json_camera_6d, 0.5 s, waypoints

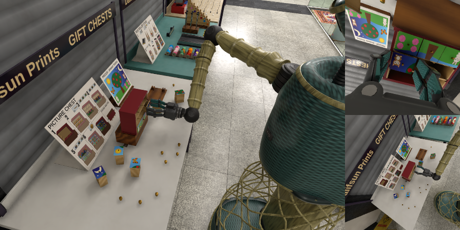R -120 -45 1297, -97 -19 14, -23 64 -74, 68. Base. Camera 987, 5 -75 -66
{"arm": {"position": [-0.120, -0.045, 1.297], "rotation": [-0.055, 0.748, 0.661, -0.229, 0.635, -0.737], "gripper": 0.068}, "base": [0.000, 0.000, 0.000]}

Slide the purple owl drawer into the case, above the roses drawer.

{"arm": {"position": [-0.114, -0.044, 1.297], "rotation": [-0.056, 0.747, 0.662, -0.230, 0.636, -0.737], "gripper": 0.028}, "base": [0.000, 0.000, 0.000]}
